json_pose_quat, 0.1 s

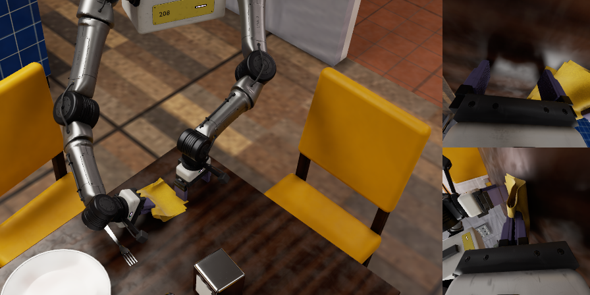R 564 -304 792, -25 83 -50, 15 -48 -86, 2. L 525 -148 764, -1 1 -100, 42 -91 -1, 90. Base. Camera 1572 -628 2103, -62 33 -71, 42 90 6
{"right": {"position": [0.564, -0.304, 0.792], "rotation": [0.493, -0.857, -0.128, 0.075], "gripper": 0.002}, "left": {"position": [0.525, -0.148, 0.764], "rotation": [0.005, -0.977, -0.215, 0.002], "gripper": 0.090}, "base": [0.000, 0.000, 0.000]}

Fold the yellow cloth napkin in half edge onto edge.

{"right": {"position": [0.564, -0.303, 0.792], "rotation": [0.494, -0.857, -0.128, 0.075], "gripper": 0.000}, "left": {"position": [0.534, -0.146, 0.762], "rotation": [0.011, -0.981, -0.194, 0.001]}}
